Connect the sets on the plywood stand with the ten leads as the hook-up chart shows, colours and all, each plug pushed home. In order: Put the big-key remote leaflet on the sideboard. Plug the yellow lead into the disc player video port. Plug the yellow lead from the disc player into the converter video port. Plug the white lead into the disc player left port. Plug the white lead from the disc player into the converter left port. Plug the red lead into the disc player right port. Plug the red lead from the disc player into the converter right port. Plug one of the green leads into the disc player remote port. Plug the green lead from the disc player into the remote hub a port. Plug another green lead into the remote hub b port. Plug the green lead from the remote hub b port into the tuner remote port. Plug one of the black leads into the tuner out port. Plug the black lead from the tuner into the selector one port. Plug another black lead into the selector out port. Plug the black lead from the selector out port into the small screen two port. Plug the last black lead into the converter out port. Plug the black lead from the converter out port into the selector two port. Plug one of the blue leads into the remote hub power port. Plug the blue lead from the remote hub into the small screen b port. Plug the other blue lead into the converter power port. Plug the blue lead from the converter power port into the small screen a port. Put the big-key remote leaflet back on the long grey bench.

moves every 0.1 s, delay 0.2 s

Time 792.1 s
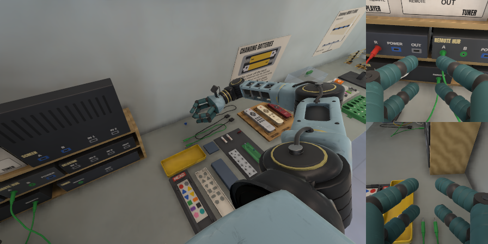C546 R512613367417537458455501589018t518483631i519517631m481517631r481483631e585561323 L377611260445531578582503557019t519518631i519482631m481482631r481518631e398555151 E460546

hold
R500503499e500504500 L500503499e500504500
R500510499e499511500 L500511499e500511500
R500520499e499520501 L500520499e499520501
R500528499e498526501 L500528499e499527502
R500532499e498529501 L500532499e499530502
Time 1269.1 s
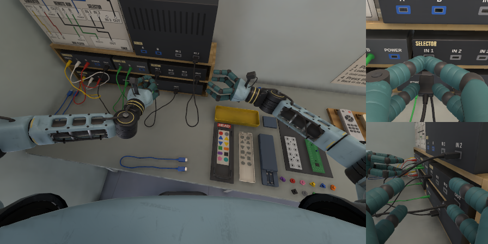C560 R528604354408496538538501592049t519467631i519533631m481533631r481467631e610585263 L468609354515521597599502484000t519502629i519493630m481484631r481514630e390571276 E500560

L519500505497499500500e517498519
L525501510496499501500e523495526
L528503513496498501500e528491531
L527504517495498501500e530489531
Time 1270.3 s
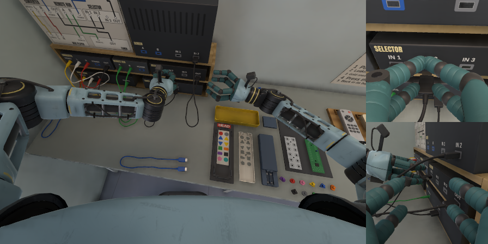C560 R528605354408496538538501592049t519467631i519533631m481533631r481467631e610586263 L485612366511533594599503487000t519502629i519493630m481484631r481514630e409563295 E500560

L502500504e509490506
L501500502
hold
hold
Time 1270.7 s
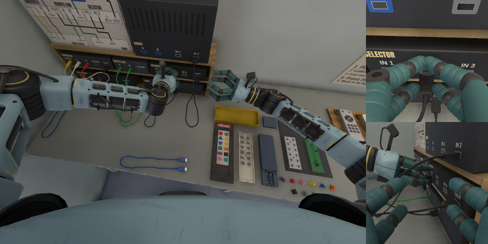C560 R528605354408496538538501592049t519467631i519533631m481533631r481467631e610586263 L486613369511536593599503487000t519502629i519493630m481484631r481514630e413559297 E500560

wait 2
L499500500
L500501500
L500502501501499500500
hold
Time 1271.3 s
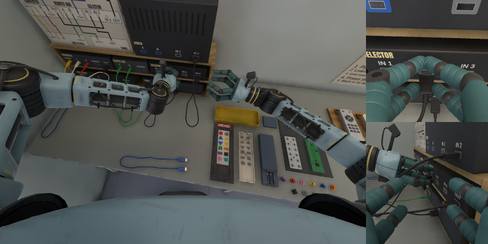C560 R528604354408496538538501592049t519467631i519533631m481533631r481467631e610585263 L487613370511536593599503487000t519502629i519493630m481484631r481514630e414558298 E500560

L499502501
L499502501501500500500
L499503501501500499500
hold
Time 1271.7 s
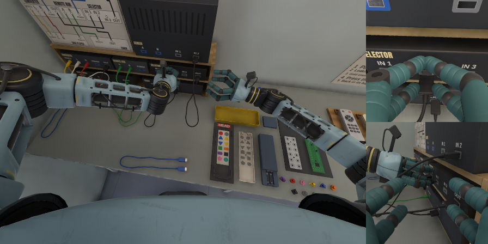C560 R528604354408496538538501592049t519467631i519533631m481533631r481467631e610585263 L487614370510535593599503488000t519502629i519493630m481484631r481514630e415558298 E500560

L499502500501500500500
hold
hold
hold
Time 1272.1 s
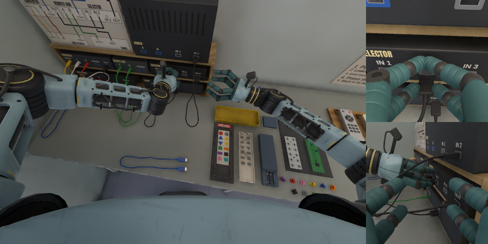C560 R528604354408496538538501592049t519467631i519533631m481533631r481467631e610585263 L487615371511535593599502488000t519502629i519493630m481484631r481514630e415559298 E500560

hold
L500499499
hold
hold
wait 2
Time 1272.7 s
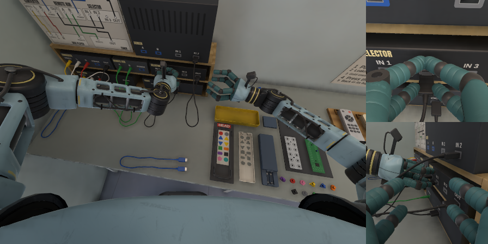C560 R528604354408496538538501592049t519467631i519533631m481533631r481467631e610585263 L487615371511534593599503488000t519502629i519493630m481484631r481514630e415559298 E500560

L500500500
hold
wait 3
L499499500
hold
